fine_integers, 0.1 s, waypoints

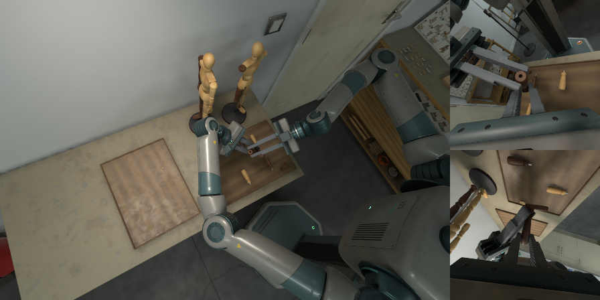R 567 31 227, 41 70 -59, -91 38 -19, 22. L 569 -4 171, -64 -51 -58, -9 80 -59, 19. Base. Camera 530 405 1028, 14 -35 -93, -73 -66 14
56721,3108,22675,-13266,17978,4423,2213,56924,-409,17093,-1708,-23153,8074,1944,0,0,0

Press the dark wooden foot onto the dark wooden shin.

56752,3058,22615,-13284,18002,4385,30,57059,-557,16893,-1759,-23098,8069,1775,-3,21,0
